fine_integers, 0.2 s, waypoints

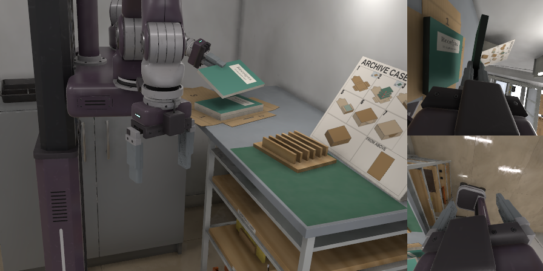R 70 -485 183, 0 0 -100, -89 -45 0, 94. L 398 383 152, 74 -56 -38, 16 -39 90, 13. Base. Camera -29 -1225 552, 21 90 -38, 98 -21 5
6973,-48483,18342,26740,-16456,10,9400,39807,38264,15225,19095,7019,7376,1285,0,0,0

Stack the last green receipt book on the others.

6971,-48477,18339,26739,-16456,-15,9400,40117,38694,11656,18001,6935,6805,0,22,-8,1
